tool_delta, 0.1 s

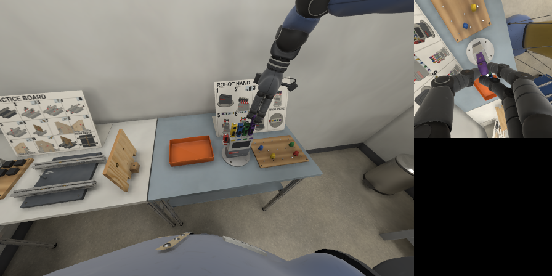R 184 357 429, -16 98 -9, -33 -14 -93, 3, tips 0 -16 175, 15 17 178, -15 2 175. Base. Camera 613, 0 75 66, 100 0 0

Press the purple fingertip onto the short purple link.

R501500503500500500497t500506498i500489496m500500500 B500500500
